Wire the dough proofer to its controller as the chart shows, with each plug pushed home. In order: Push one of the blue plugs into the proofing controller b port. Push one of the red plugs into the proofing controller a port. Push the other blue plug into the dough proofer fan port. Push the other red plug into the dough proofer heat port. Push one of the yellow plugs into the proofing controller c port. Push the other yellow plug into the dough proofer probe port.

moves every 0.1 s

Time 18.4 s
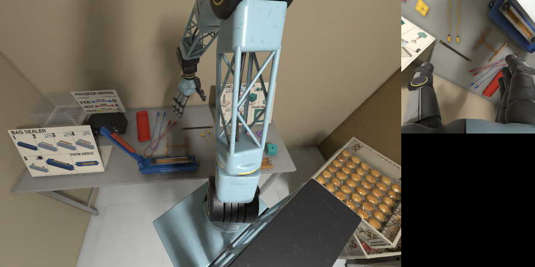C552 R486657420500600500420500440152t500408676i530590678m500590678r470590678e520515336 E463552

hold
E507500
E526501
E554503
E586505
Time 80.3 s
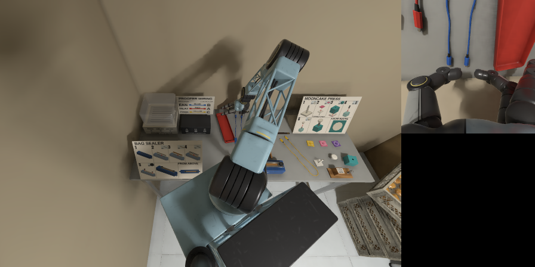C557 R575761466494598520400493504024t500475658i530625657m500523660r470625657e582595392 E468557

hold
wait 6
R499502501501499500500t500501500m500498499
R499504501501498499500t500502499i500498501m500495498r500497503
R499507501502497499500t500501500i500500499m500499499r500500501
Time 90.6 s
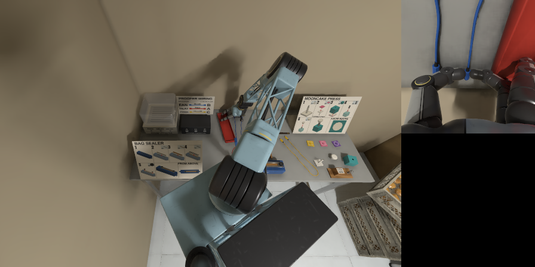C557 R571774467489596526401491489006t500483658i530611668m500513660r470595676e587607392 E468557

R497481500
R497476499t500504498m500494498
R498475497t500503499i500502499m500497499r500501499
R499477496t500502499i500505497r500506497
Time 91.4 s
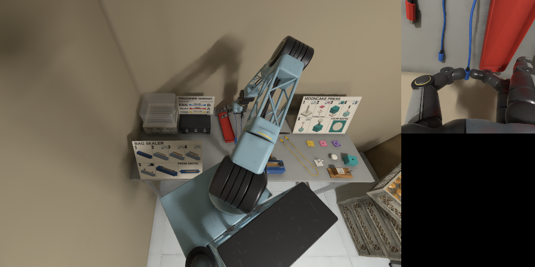C557 R569759463491596526401494488007t500483658i530610669m500513660r470605671e583591390 E468557

R499496493i500504497r500502498
hold
hold
hold
hold
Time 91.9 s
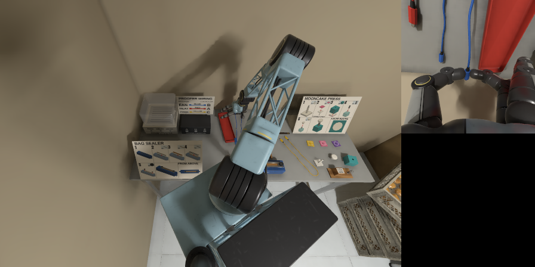C557 R569758462491596526401494488007t500483658i530611668m500513660r470606670e583589390 E468557

R500497496t500504498i500503498m500495498r500499501
R500493492i500501499m500494497r500495503
R500489487500500501500i500499501r500494504
R498486483499500502500t500504498i500497502r500493504
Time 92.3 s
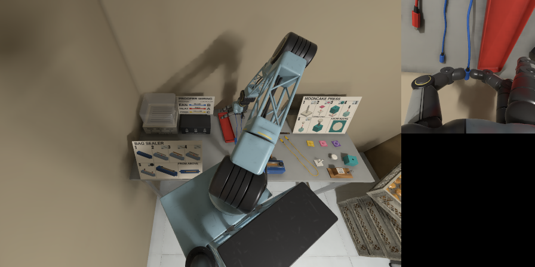C557 R569756459490596526401493488007t500483658i530611668m500513660r470603672e583586388 E468557

R497483480499500503500i500496503r500493503
R495482478r500495502
R495482476499499503500t500505498i500498501m500493497r500497502
R493484476499499503500t500504498m500494497
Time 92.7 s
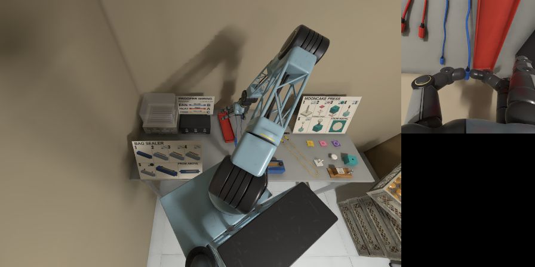C557 R567749451487596526401490488007t500483658i530607671m500513660r470596675e587579383 E468557

R494487476499500503500i500501499m500493497
R492491477500500503500m500494497r500498500
R491494477500501503500r500499500
R490495477499501504500
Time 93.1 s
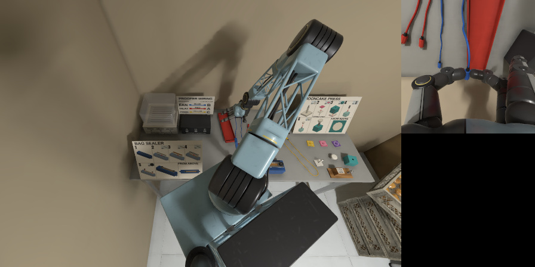C557 R565745441484595526402486489007t500483658i530603673m500513660r470594676e590573378 E468557

R488496478499501504500
R485496479500501504500m500493497
R481497480500501504500m500494497
R479497480500502504500
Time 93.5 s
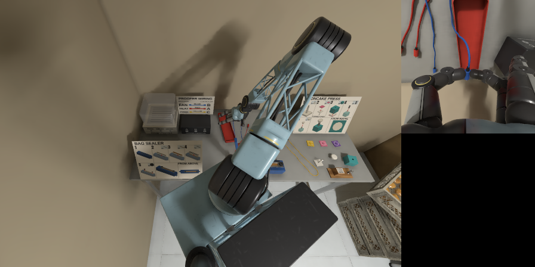C557 R559743433479594525402481490007t500483658i530603673m500513660r470595676e592571375 E468557

R477499480499502504500
R475500480499501504500
R476500483500501503500
R481499486500501503500
